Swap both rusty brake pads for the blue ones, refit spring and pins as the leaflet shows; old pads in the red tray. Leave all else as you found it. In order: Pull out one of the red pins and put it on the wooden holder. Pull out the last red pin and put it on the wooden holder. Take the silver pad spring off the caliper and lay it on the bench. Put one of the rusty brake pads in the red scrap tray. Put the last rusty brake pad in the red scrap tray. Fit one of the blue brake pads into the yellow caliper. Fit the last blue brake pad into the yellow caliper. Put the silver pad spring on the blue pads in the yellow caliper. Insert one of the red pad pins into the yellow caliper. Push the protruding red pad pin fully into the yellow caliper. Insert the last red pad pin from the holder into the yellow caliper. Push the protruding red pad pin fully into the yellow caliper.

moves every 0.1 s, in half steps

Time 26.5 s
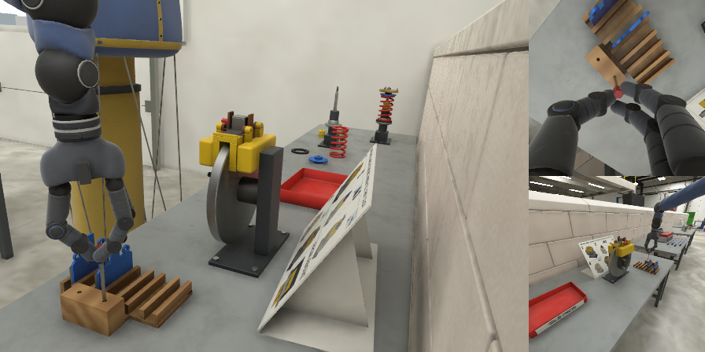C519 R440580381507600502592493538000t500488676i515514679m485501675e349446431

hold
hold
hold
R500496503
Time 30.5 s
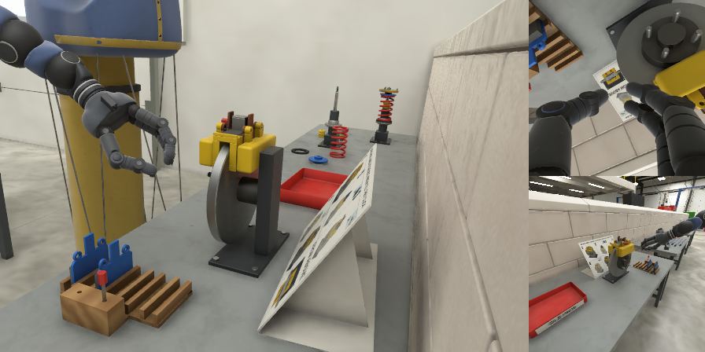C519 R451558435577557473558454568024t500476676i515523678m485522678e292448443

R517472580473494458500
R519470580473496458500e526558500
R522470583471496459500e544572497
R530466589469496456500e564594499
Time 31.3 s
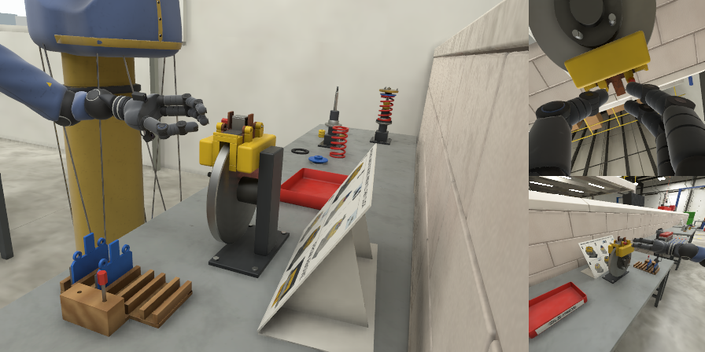C519 R465543470594503466532459585024t500476676i515523678m485522678e311479444

R533488546
R517494527
hold
hold
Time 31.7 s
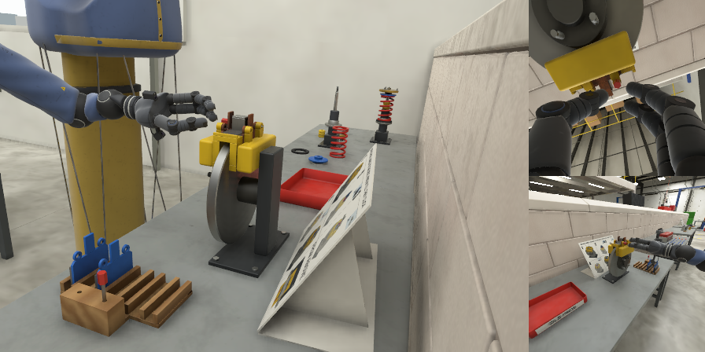C519 R468542474594501466532459586024t500476676i515523678m485522678e316485445

hold
R525498495497500500500e519498495
R548496486494500499500e535500492
R556496483e535500492
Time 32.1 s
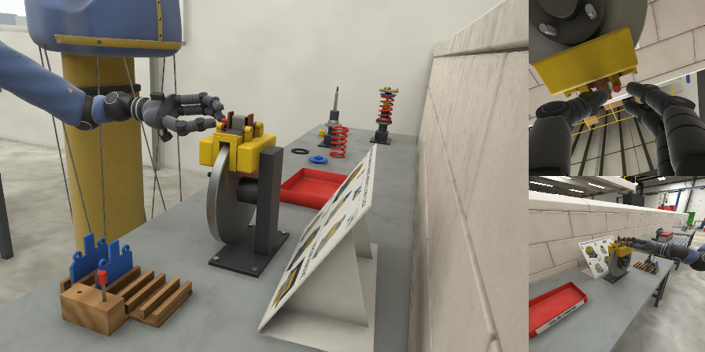C519 R475542472594500466531461587024t500476676i515523678m485522678e321485445

R545498486e528498493
R525496492e512496495
R507494499
hold
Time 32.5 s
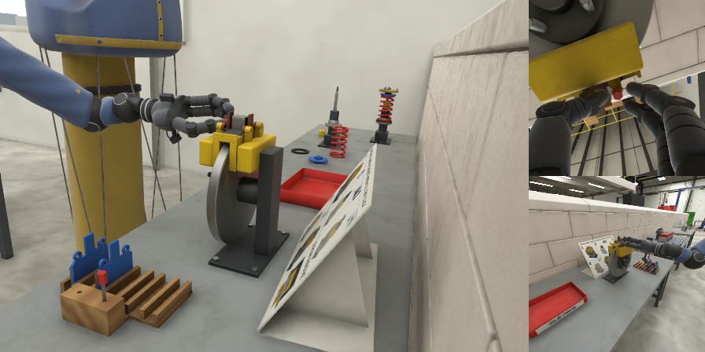C519 R479542469594500466532461587024t500476676i515523678m485522678e324486444

hold
Rt500504500i500495500m500495500
Rt500505500i500494500
Rt500505500i500494500m500494500
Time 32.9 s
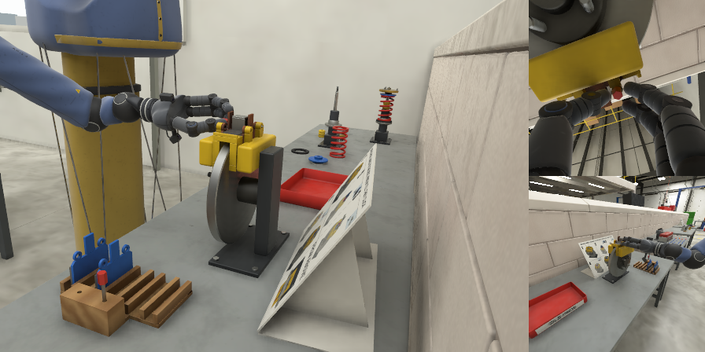C519 R479542469594500466532461587016t500480676i515518678m485518678e324486444

R498498504t500505500i500494500m500494500
Rt500505500i500494500m500495500
Rt500505500i500494500m500494500
Rt500505500i500499499m500494499
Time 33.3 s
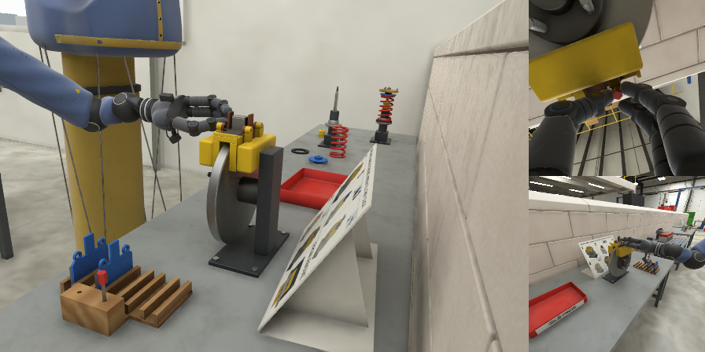C519 R479542470594500466532461587006t500485677i515514679m485512678e324486444

Rt500499500i500499499m500494500
Rt500505498i500493498m500497499
Rt500514493i500485494m500491495
Rt500524488i500479491m500485492
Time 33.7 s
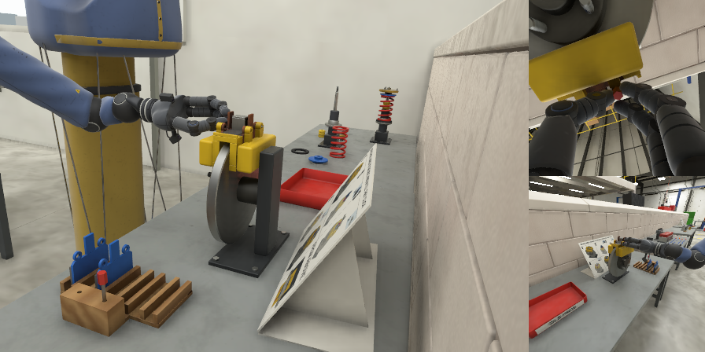C519 R479542470594500466532461587000t500487676i515513679m485504675e324486444

Rt500525487i500477489m500485492
Ri500476489
hold
Rm500492496
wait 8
R497496505
hold
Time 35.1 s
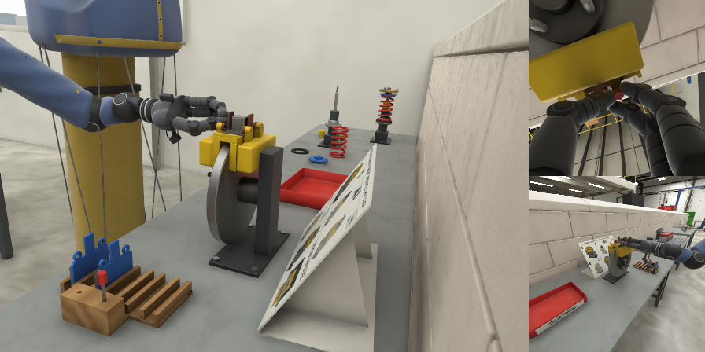C519 R479542469594500466531461587000t500488675i515513679m485499673e324486444

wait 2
R494496505
R492496506
R491498508
R486498509
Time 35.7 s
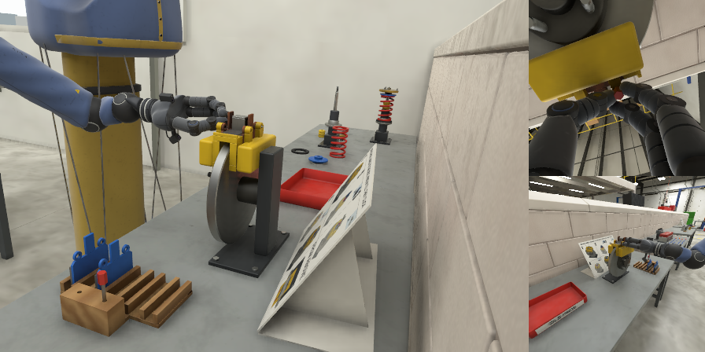C519 R479542469594500466531461587000t500488675i515513679m485499673e324486444

R485496510
R483496511
R481498511i500475488
R481498511
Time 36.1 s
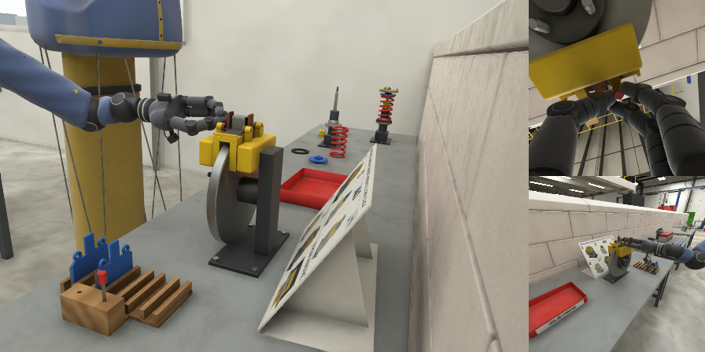C519 R477542470594500466531461587000t500488675i515513679m485499673e323486444

R479498512
R479498512
R478498511
R476498512
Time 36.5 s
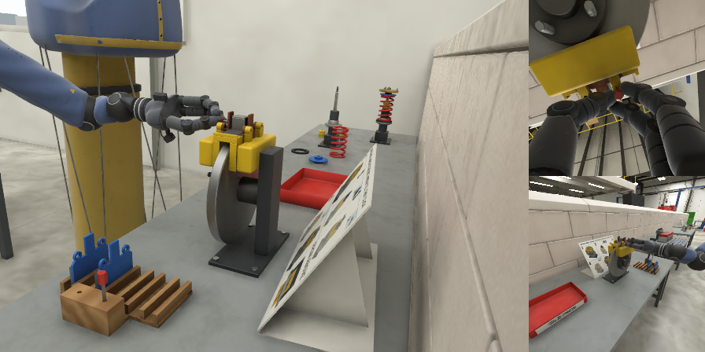C519 R475542471594499466531461587000t500488675i515513679m485499673e321486445

R475498513
R473498515
R472498513
R472498513
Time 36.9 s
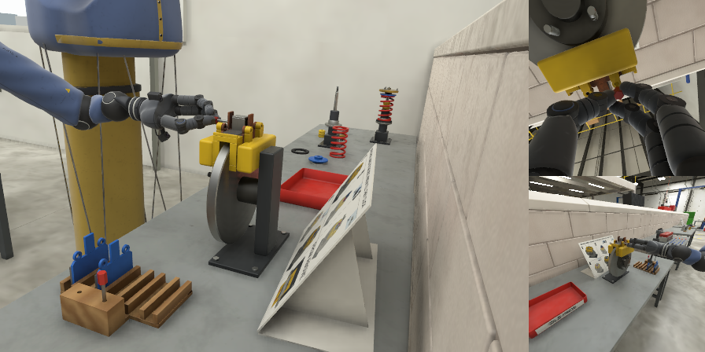C519 R471542473594500466531461587000t500488675i515513679m485499673e318486445

R473498515e486492499
R475498513
R485498507
hold
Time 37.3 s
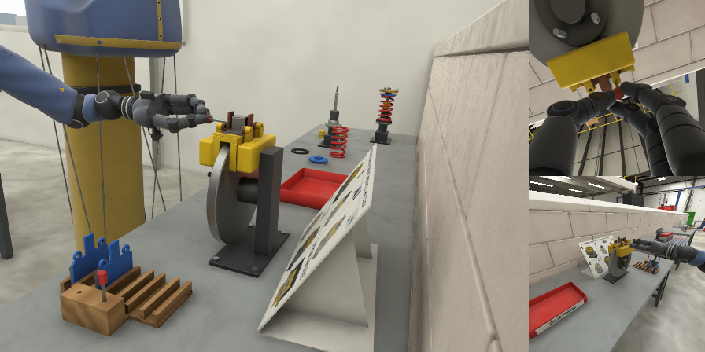C519 R466542475594500466531461587000t500489675i515513679m485499673e316485445

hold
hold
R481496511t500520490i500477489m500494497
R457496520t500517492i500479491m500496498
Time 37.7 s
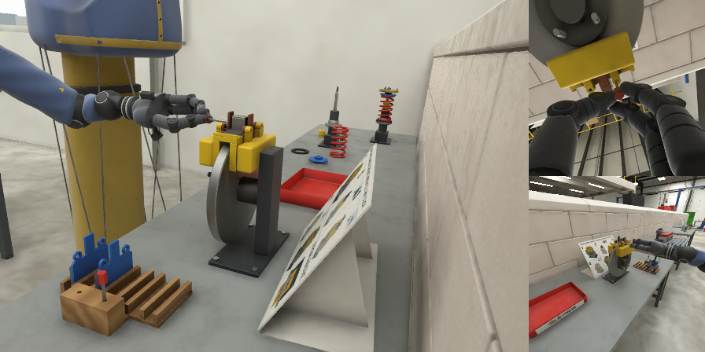C519 R465542475594500466531461587000t500489675i515513679m485499673e315485446

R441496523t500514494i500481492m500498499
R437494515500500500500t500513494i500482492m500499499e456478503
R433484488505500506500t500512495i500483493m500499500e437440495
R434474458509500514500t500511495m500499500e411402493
